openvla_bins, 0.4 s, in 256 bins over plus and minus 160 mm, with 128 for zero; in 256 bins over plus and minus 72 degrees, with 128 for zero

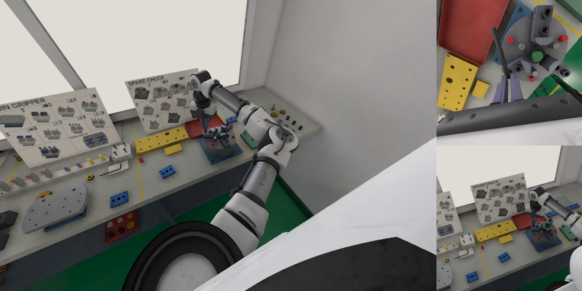R -65 -97 719, 0 67 75, 92 29 -25, 7. Base. Head -26 49. Camera 1474, 0 -66 -75

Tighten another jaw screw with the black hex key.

128 128 128 128 179 186 0 128 128 128 128 128
